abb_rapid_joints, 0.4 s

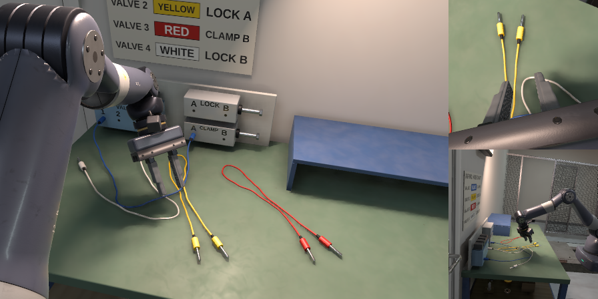R joints -7 59 55 -22 93 144, 562 -17 76, -38 -42 -82, -74 67 0, 34. Torso joints 516. Base. Camera 33 -210 555, 82 13 -56, 19 -98 6
MoveAbsJ [-7.5,58.7,55.5,-21.9,93.0,143.6], vmax, fine, tool0;
g_MoveTo 34.2;
Set_torso [515.6];
Set_base [0.0,0.0,0.0];

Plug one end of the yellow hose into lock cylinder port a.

MoveAbsJ [-0.4,57.4,59.3,-16.8,93.3,153.1], vmax, fine, tool0;
Set_base [0.1,0.0,0.0];
